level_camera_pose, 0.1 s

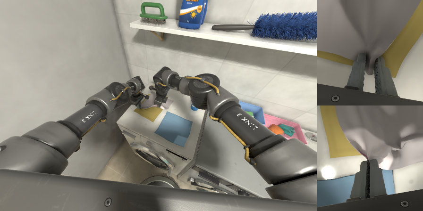R 4 602 505, -10 99 12, 40 -7 91, 3. L -164 688 566, 0 100 0, -44 0 -90, 15. Base. Head 5 50. Camera 1008, 0 77 64, 100 0 0
R501650376490599512540493591003 L459672392500600500456500410015 B500500500 E500500

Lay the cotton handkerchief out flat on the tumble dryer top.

R501650376490599512541493591004 L459672391500600500456500410015
